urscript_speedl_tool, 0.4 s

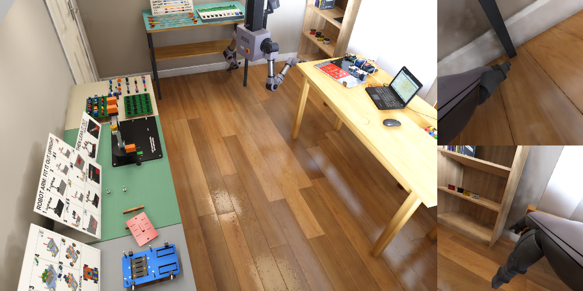R 861 1490 2706, 22 86 46, 87 -38 30, 96, tips 15 -12 123, 26 105 124, 5 106 125, -16 106 122, -40 102 103. L 190 1915 3310, 20 97 -14, 31 -20 -93, 29, tips 56 -104 74, 30 -143 97, 5 -152 104, -20 -145 98, -44 -122 86. Base. Camera 1947, 0 69 73, 100 0 0

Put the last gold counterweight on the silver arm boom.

speedl(in_tool([0.000, 0.000, 0.000, 0.00, 0.00, 0.00]), a=5) # right
rq_move(0) # right
set_thumb([0.000, 0.000, 0.000]) # right
set_index([0.000, 0.000, 0.000]) # right
set_middle([0.000, 0.000, 0.000]) # right
set_ring([0.000, 0.000, 0.000]) # right
set_little([0.000, 0.000, 0.000]) # right
speedl(in_tool([0.006, -0.059, 0.038, 0.00, 0.00, 0.00]), a=5) # left
rq_move(178) # left
set_thumb([0.000, 0.000, 0.000]) # left
set_index([0.000, 0.000, 0.000]) # left
set_middle([0.000, 0.000, 0.000]) # left
set_ring([0.000, 0.000, 0.000]) # left
set_little([0.000, 0.000, 0.000]) # left
set_base([0.000, 0.000, 0.000])
